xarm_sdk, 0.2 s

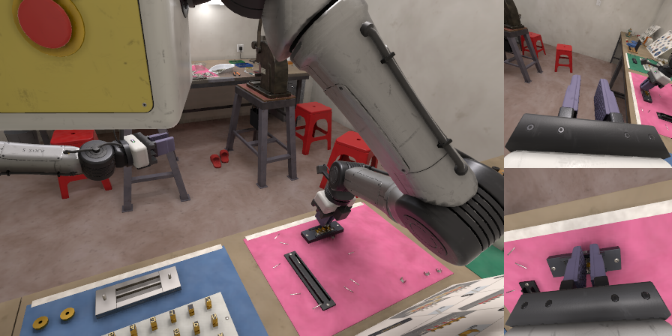R 248 -471 39, 27 10 -96, 32 -95 0, 10. L 371 -43 221, 56 -83 0, -83 -56 0, 24. Base. Camera -339 -189 554, 86 -11 -51, -10 -99 3
right.set_servo_cartesian([248.0, -470.9, 38.7, -179.7, -16.9, 18.6])
right.set_gripper_position(92)
left.set_servo_cartesian([371.4, -43.1, 221.0, -68.2, -89.9, -168.1])
left.set_gripper_position(213)
base.move(0.0, 0.0, 0.0)

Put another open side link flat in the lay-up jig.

right.set_servo_cartesian([248.1, -470.9, 37.7, -179.7, -16.9, 18.6])
right.set_gripper_position(84)
